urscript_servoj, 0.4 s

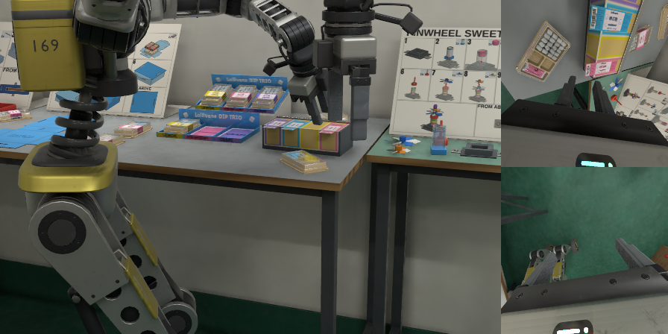R joints -15 118 9 106 114 -76 19, 378 -410 223, 0 0 -100, 0 -100 0, 110. L joints 91 28 -104 104 -116 93 35, 476 145 112, 33 33 -88, 60 64 47, 33. Torso joints 407. Base. Camera 127 -1309 435, 12 95 -29, 99 -13 -2
servoj([-0.2644, 2.0527, 0.1650, 1.8468, 1.9932, -1.3340, 0.3297]) # right
rq_move(0) # right
servoj([1.5900, 0.4860, -1.8068, 1.8213, -2.0256, 1.6157, 0.6187]) # left
rq_move(179) # left
set_torso([0.407])
set_base([0.000, 0.000, 0.0000])

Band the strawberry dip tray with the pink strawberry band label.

servoj([1.5755, 0.3927, -1.8648, 1.7604, -2.0964, 1.7531, 0.8137]) # left
set_base([0.000, 0.000, -0.0004])
